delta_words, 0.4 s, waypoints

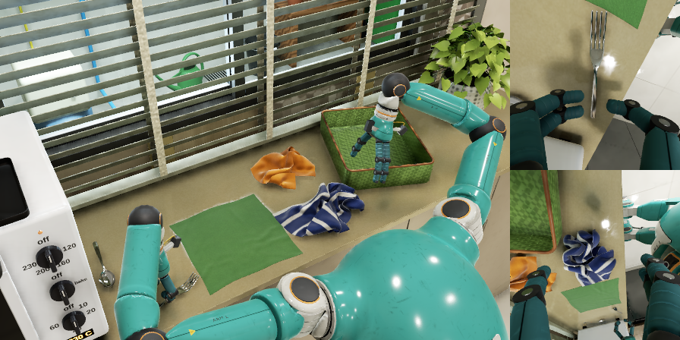R 304 897 1153, -24 95 -20, 32 -11 -94, 126, tips 0 -75 146, 12 74 147, -12 74 147. L -243 996 791, 0 100 1, 74 1 -68, 28, tips 0 23 129, 12 -22 131, -12 -22 131. Base. Camera 1055, -1 62 78, 100 1 0

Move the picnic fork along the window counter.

R left 41 up 5 near 9 tipaway 9 ccw 23 tipright 4 L right 0 tipaway 0 open 1t500501500i500500500m500500500
